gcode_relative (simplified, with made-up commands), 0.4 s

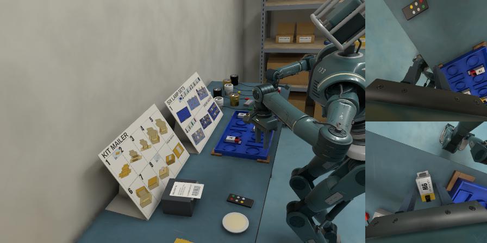R 349 -264 823, 0 0 -100, -51 86 0, 49. L 310 335 973, 0 0 -100, 70 -71 0, 39. Base. Camera 178 1319 1605, 37 -80 -47, -92 -37 -10

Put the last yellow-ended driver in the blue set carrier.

T1 G91 G1 X0.0 Y0.0 Z-0.3 A0.0 B0.0 C0.0 S41.9
